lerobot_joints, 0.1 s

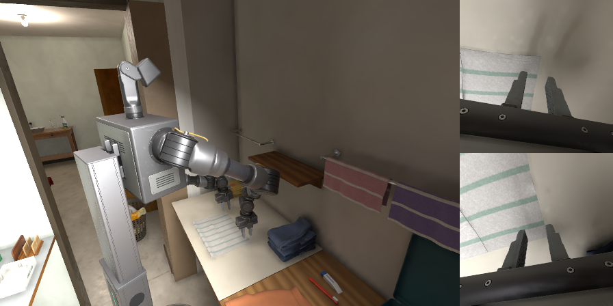R joints 60 22 -108 78 -49 -22 73, 469 -178 43, 6 6 -100, 93 -37 3, 30. L joints 27 -7 -18 52 -10 -74 98, 568 88 44, 10 -4 -99, 93 -36 11, 31. Torso joints 927. Base. Camera -294 -867 874, 66 68 -33, 71 -71 -5
{"right_j1.pos": 59.5, "right_j2.pos": 22.3, "right_j3.pos": -108.3, "right_j4.pos": 77.7, "right_j5.pos": -49.1, "right_j6.pos": -21.9, "right_j7.pos": 72.8, "right_grip.pos": 28, "left_j1.pos": 27.4, "left_j2.pos": -6.9, "left_j3.pos": -18.4, "left_j4.pos": 52.4, "left_j5.pos": -10.2, "left_j6.pos": -74.2, "left_j7.pos": 98.1, "left_grip.pos": 28, "t1.pos": 926.8, "forward.pos": 0.0, "left.pos": 0.0, "turn_left.pos": 0.0}

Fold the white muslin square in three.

{"right_j1.pos": 59.5, "right_j2.pos": 19.7, "right_j3.pos": -108.8, "right_j4.pos": 71.6, "right_j5.pos": -50.9, "right_j6.pos": -17.5, "right_j7.pos": 70.1, "right_grip.pos": 28, "left_j1.pos": 31.5, "left_j2.pos": -8.4, "left_j3.pos": -17.7, "left_j4.pos": 43.4, "left_j5.pos": -9.0, "left_j6.pos": -73.6, "left_j7.pos": 98.1, "left_grip.pos": 28, "t1.pos": 926.9, "forward.pos": 0.0, "left.pos": 0.0, "turn_left.pos": 0.0}
